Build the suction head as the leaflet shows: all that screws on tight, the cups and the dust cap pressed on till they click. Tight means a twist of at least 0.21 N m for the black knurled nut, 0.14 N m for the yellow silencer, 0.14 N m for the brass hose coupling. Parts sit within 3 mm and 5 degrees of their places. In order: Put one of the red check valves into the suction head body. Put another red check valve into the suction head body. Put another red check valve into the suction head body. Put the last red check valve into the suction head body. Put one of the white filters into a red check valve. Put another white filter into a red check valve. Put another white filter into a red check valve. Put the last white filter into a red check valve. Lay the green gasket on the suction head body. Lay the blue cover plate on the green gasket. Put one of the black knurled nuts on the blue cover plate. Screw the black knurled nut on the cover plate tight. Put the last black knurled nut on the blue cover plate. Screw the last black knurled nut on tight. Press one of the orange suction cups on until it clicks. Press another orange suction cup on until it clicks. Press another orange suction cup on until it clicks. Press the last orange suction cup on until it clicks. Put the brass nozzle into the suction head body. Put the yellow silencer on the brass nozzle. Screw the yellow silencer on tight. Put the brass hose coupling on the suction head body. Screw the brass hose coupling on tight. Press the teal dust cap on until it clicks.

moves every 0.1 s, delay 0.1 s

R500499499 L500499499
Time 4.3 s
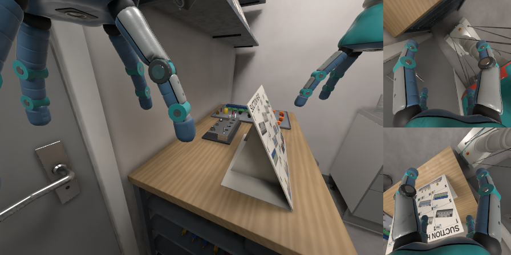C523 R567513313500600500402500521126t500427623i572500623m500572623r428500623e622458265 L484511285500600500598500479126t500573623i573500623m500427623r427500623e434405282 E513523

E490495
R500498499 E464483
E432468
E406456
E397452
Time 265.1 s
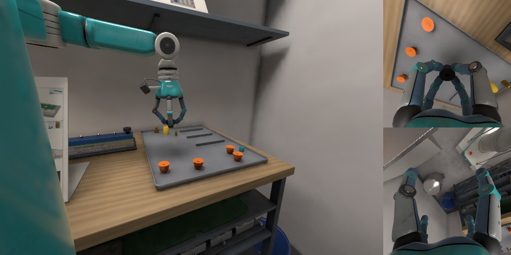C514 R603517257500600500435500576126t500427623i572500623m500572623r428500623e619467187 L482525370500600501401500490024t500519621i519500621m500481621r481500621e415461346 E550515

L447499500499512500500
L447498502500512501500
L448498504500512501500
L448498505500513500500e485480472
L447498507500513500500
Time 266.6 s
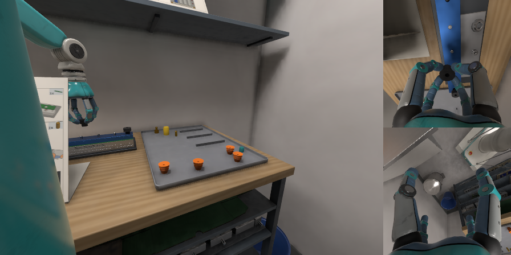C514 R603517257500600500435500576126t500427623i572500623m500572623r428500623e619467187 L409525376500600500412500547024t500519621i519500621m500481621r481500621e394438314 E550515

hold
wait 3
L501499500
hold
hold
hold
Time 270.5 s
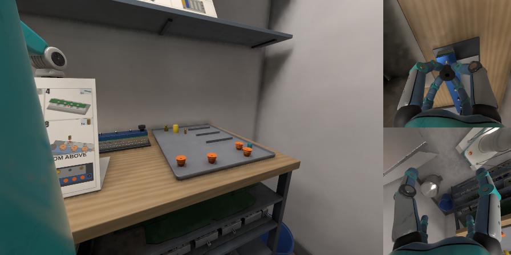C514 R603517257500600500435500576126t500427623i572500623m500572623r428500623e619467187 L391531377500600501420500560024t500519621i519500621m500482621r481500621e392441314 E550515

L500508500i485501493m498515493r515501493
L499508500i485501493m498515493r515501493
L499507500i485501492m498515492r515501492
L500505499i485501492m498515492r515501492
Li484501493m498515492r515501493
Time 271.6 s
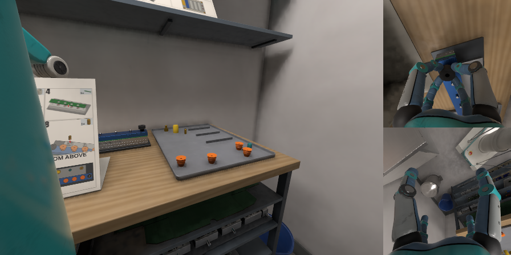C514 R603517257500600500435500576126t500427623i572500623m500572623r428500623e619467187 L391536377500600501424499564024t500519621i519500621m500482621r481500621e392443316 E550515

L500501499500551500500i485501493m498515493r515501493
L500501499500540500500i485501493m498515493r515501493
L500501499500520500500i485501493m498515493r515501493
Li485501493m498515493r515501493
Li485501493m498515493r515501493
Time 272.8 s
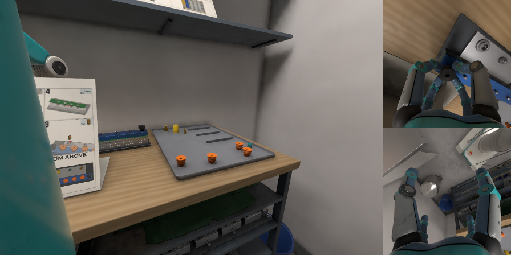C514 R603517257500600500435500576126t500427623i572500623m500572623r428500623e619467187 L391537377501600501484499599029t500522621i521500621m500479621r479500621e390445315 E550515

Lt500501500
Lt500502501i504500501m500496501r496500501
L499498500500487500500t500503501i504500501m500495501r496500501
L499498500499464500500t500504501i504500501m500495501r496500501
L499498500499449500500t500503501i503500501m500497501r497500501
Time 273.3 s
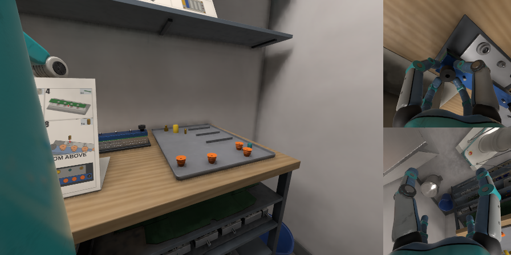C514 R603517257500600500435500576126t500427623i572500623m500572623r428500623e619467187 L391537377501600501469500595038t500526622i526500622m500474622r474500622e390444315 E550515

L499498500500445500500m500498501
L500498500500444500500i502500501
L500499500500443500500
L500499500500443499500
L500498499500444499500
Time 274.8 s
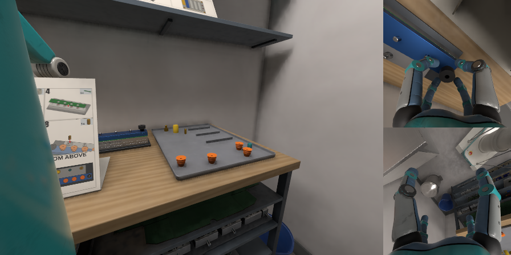C514 R603517257500600500435500576126t500427623i572500623m500572623r428500623e619467187 L391537377499600500537500407043t500529623i529500623m500472623r472500623e399437321 E550515

L499498499500444500500
L499498500500444500500
L500499500500443500500e503499502
L500499500500443500500
L499498499500456500500t500492500i491500500m500508500r508500500e500500500
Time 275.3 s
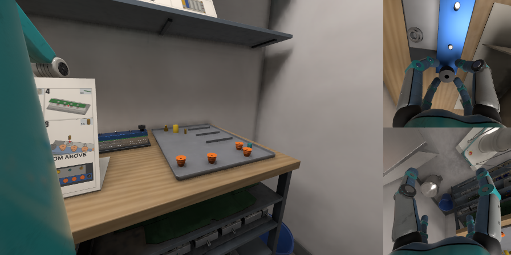C514 R603517257500600500435500576126t500427623i572500623m500572623r428500623e619467187 L390537377500600500599500488043t500529623i529500623m500472623r472500623e402436323 E550515

L499498499500479500500t500488500i488500500m500511500r511500500
Lt500491500i491500499m500509500r509500500
Lt500496498i492500497m500507498r507500498
Lt500491495i485500493m500513494r513500494
Lt500488494i481500491m500518491r517500491
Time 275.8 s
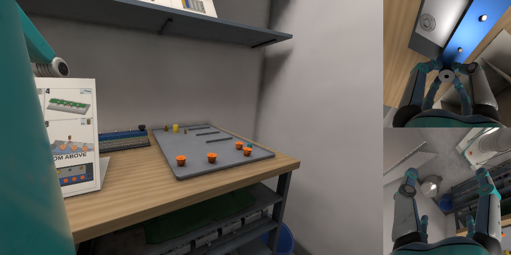C514 R603517257500600500435500576126t500427623i572500623m500572623r428500623e619467187 L390537377500600500599500517026t500520623i520500623m500480623r481500623e402436323 E550515

L500498499500513500500t500491496i485500493m500514494r513500494
L500498499500536500500m500513494r512500494
L499498500500551500500
L499498500500556500500t500491496i485500493m500514493r513500494
L500497500500557500500t500492496i486500493m500513494r512500494
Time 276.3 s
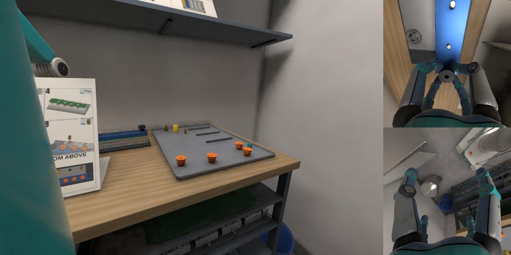C514 R603517257500600500435500576126t500427623i572500623m500572623r428500623e619467187 L390537377500600500592500462025t500519622i519500623m500481622r481500622e400437322 E550515

L500497500500557500500
L500497500501556500500
L500497499501556500500
L500497499500557500500
L500497500500557500500
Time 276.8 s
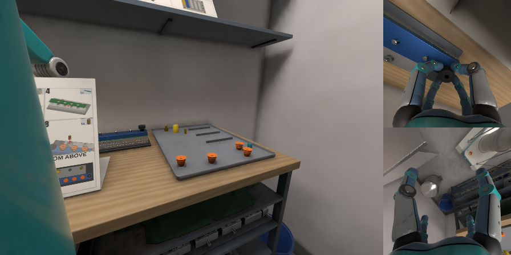C514 R603517257500600500435500576126t500427623i572500623m500572623r428500623e619467187 L390537377500600500510500401025t500519622i519500623m500481622r481500622e397439319 E550515

L500497500500556500500t500491496i485500493m500514493r514500494
L500497499500556501500i486500494m500513494r512500494
L500497499500557501500i485500493m500514493r513500494
L500497499500557500500t500492496i486500493
L499497499500556500500t500491496i485500493
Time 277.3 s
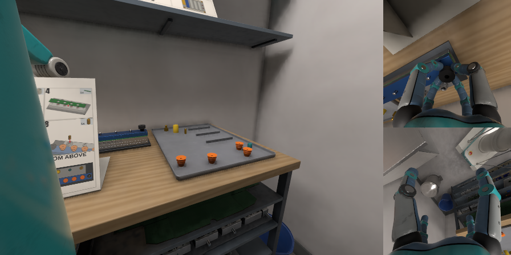C514 R603517257500600500435500576126t500427623i572500623m500572623r428500623e619467186 L390537377500600500418500443025t500519622i519500623m500481622r481500622e394441318 E550515

L499497499501556500500t500489495i483500492m500516492r516500492
L499497499501557500500t500488494i481501490m500518490r518501491
L499497499500557500500t500492496i486501493m500513493r512501494
L499497499500556501500i487501494m500513494
L499497499501556501500
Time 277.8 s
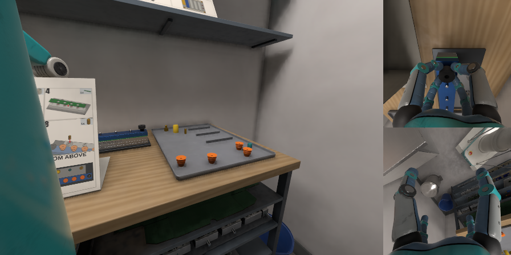C514 R603517257500600500435500576126t500427623i572500623m500572623r428500623e619467187 L391537377500600500411501545025t500519622i519500623m500481622r481500622e391444316 E550515

L499497499501556500500r513501494
L499497499500557500500t500490496i484501493m500515493r515501493
L499497499500544501500t500489495i482501491m500517491r517501491
L499497499500521501500t500487494i481501490m500519490r519501490
Li481501490r519501490
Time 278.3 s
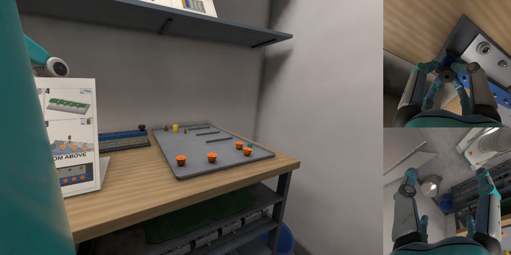C514 R603517257500600500435500576126t500427623i572500623m500572623r428500623e619467187 L391537377500600500482500598024t500519622i519500623m500481622r481500622e389447314 E550515

Li481501490r519501490
Li481501490r519501490
Lt500494497i490500496m500510496r510500496
Lt500500499i499500500m500501500r501500500
Lt500501500i501500500m500499500r499500500
Lt500502500i503500500m500497500r498500500
Lt500503500i504500499m500496499r497500499
Lt500507500i507500500m500493500r493500500
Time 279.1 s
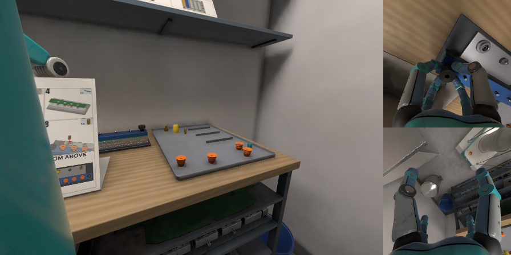C514 R603517257500600500435500576126t500427623i572500623m500572623r428500623e619467187 L390537377500600500484500599028t500521623i521500623m500479623r479500623e389447314 E550515

Lr493500500
Lt500505500i505500500
hold
Lr499500500
L500498499500488499500
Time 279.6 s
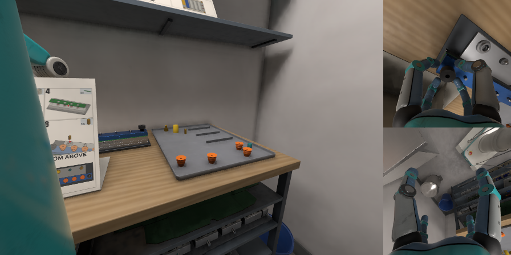C514 R603517257500600500435500576126t500427623i572500623m500572623r428500623e619467187 L390537377500600500483500599042t500528623i528500623m500472623r472500623e389447314 E550515

L500498499500465499500
L500499500500449500500
L500499500500445500500
L500499500500445500500
L500498500500445500500
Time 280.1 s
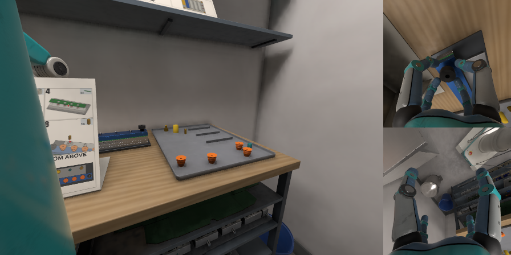C514 R603517257500600500435500576126t500427623i572500623m500572623r428500623e619467187 L390537377500600500426500567043t500528623i529500623m500472623r471500623e390445315 E550515

L500498500500444499500
L500498500500444499500
L499499500500444500500
L500499499500445500500
L500498499500445499500
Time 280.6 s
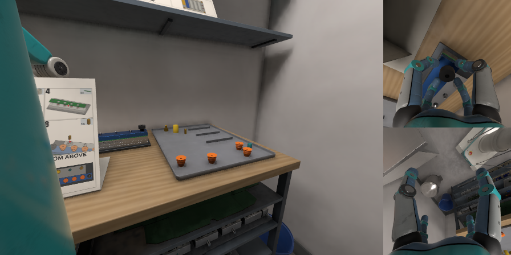C514 R603517257500600500435500576126t500427623i572500623m500572623r428500623e619467187 L390537377500600500405500469043t500528623i529500623m500472623r471500623e393442317 E550515

L500498500500444499500
L500498500500445500500
L499499499500444500500
L500499499500444499500
L500499500500444499500
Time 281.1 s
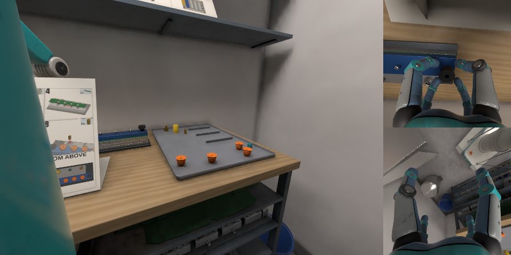C514 R603517257500600500435500576126t500427623i572500623m500572623r428500623e619467187 L390537377499600500480500402043t500528623i529500623m500472623r471500623e396439319 E550515

L500498500499445500500
L500498500499445500500
L499499499500445500500
L499499499500444500500
L500498500500444499500
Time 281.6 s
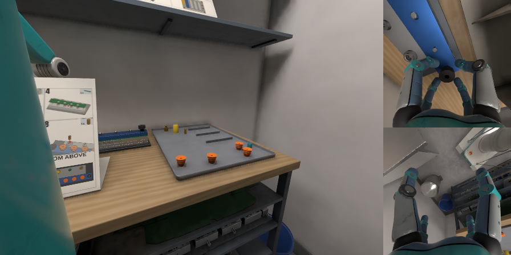C514 R603517257500600500435500576126t500427623i572500623m500572623r428500623e619467187 L390537377499600499575500434043t500528623i529500623m500472623r471500623e399438321 E550515

L500498500500444500500
L500498500500457500500t500493500i492500500m500507500r508500500
L500498499500480500500t500489500i489500500m500511500r512500500
Lt500489500i489500500m500511500r511500500
L499499500t500497499i495500498m500505498r505500498
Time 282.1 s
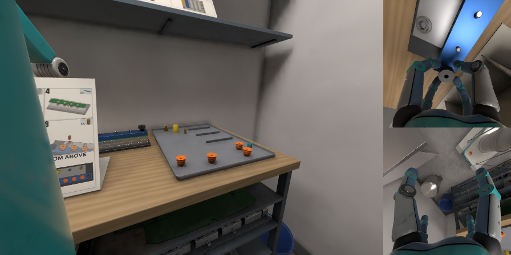C514 R603517257500600500435500576126t500427623i572500623m500572623r428500623e619467187 L391537377500600499600500510032t500523623i523500623m500477623r477500623e402436323 E550515

Lt500494496i488500494m500512494r510500494
Lt500492495i486500492m500514492r513500493
L500498500501513500500i486500494m500513494r512500495
L500498499501535500500t500493497i487500495r511500495
L500497499500551500500
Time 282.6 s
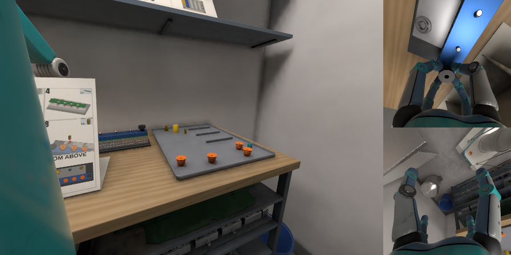C514 R603517257500600500435500576126t500427623i572500623m500572623r428500623e619467187 L390537377500600500600500502025t500519622i520500622m500481622r481500622e401436323 E550515

L500497500500556500500i487500494
L500498500500556500500t500492497i486500494m500514494r512500495
L500497500500557500500
L500498500500557500500t500491496i484500492m500516493r514500493
L500498500501557500500t500489495i482500491m500518491r517500492
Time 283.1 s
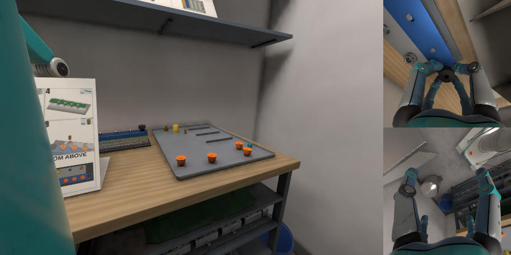C514 R603517257500600500435500576126t500427623i572500623m500572623r428500623e619467187 L390537377500600500554500416025t500519622i520500622m500480622r481500622e398438320 E550515

L500497499501556500500t500489494i481500490r517500491
L500497499500556501500
L500498499500557501500t500490496i484500492m500516492r515500493
L500497499500557500500t500492496i486500493m500514493r513500494
L500497499500557500500t500493497i487500494m500513494r512500495
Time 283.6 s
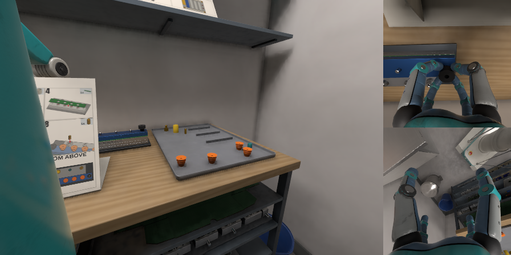C514 R603517257500600500435500576126t500427623i572500623m500572623r428500623e619467187 L390537377500600500452500412024t500519622i519500622m500481622r482500622e395440318 E550515

L500497499500556500500t500491495i485500492m500516492r514500493
L500497499500556500500t500492496i487500494m500513494r512500494
L500497499500557501500t500491496i485500493m500515493r515500493
L499497499501557501500t500489495i483500491m500517491r516500492
L499497499500556500500t500491495i485500492m500515492r514500493
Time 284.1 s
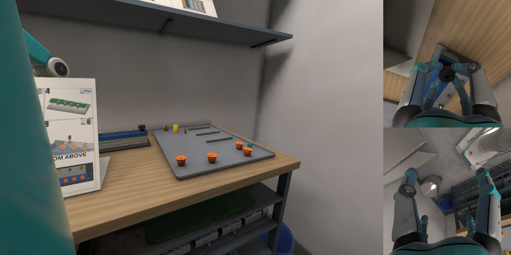C514 R603517257500600500435500576126t500427623i572500623m500572623r428500623e619467187 L391538377500600500400500501025t500519622i519500622m500481622r481500622e392443316 E550515

L499497499500556500500t500492497i487501494m500513494r512501495
L499497499500557500500t500493497i488501495r511501495
L499497498501557500500
L499497499501557501500i488501494m500512494
L499497499500543501500t500491495i486501493m500514493r514501493
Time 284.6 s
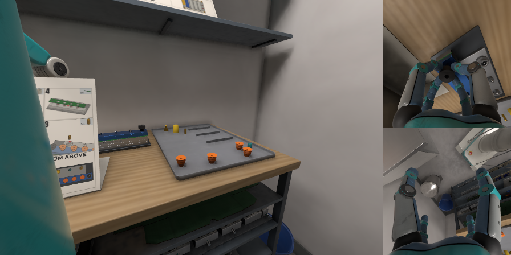C514 R603517257500600500435500576126t500427623i572500623m500572623r428500623e619467187 L391538377501600500453500588025t500519622i520500622m500481622r481500622e389446315 E550515

L499497499500521500500t500493496i488501494m500512494r511501494
Lt500491495i486501493m500514493r513501493
Lt500490495i484501492m500516492r515501492
Lt500488494i482501490m500518490r517501491
Lt500494497i491500496m500510496r509500496
Lt500501500i500500501m500500501r500500501
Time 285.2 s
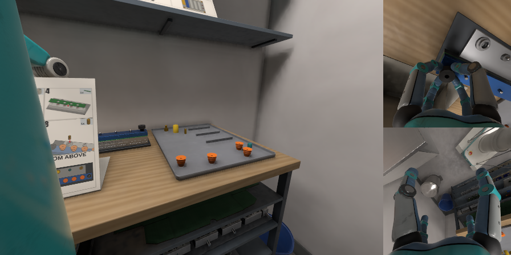C514 R603517257500600500435500576126t500427623i572500623m500572623r428500623e619467187 L391538377500600500491500600024t500519622i519500622m500481622r481500622e389447314 E550515

Lt500502500i502500500m500498500r498500500
Lt500503500i503500500m500497500r497500500
L499498499t500503500i504500499m500497499r497500499
Lt500505500i506500500m500494500r494500500
Lt500505501i506500501
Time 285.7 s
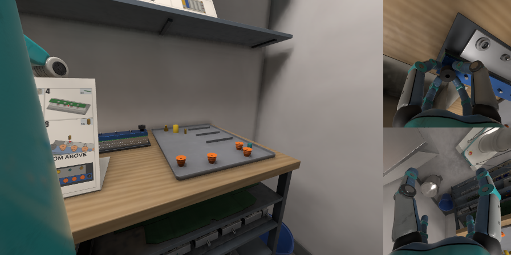C514 R603517257500600500435500576126t500427623i572500623m500572623r428500623e619467187 L390537377500600500490500600032t500523622i523500622m500477622r477500622e389447314 E550515

Lt500504501m500495501r495500501
hold
hold
L500499500500487500500t500501500i501500500
L500499500500465500500
L500498500500449500500
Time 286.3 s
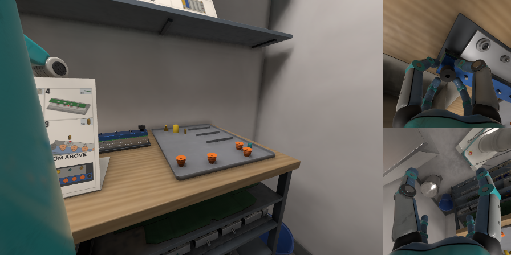C514 R603517257500600500435500576126t500427623i572500623m500572623r428500623e619467187 L390537377500600500483500598042t500528623i528500623m500472623r472500623e389447314 E550515

L500498500500444500500
L500499500500443499500
L500499500500444499500
L500498499500444499500
L500498499500443500500
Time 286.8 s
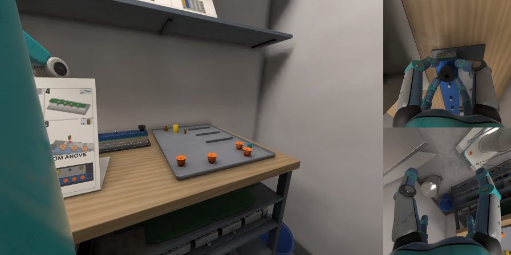C514 R603517257500600500435500576126t500427623i572500623m500572623r428500623e619467187 L391537377500600500407500537043t500528623i529500623m500472623r472500623e391444316 E550515

L500498500500443500500
L500499500500444499500
L500499500500444499500
L500498500500443499500
L500498499499443499500
